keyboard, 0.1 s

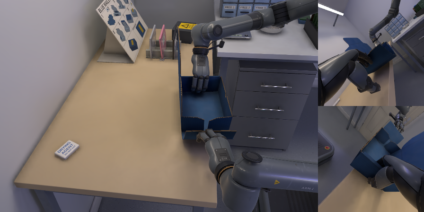R 155 679 961, -10 99 9, -3 8 -100, 4, tips 16 45 121, 25 65 123, 6 65 123, -14 65 120. L 141 638 562, -18 79 59, 9 61 -79, 67, tips 17 -5 124, 27 -89 125, 6 -89 124, -16 -89 121. Base. Camera 699, -2 63 78, 100 3 0

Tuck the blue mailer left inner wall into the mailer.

R> x4 L> d1 r4 w18 i2 j1
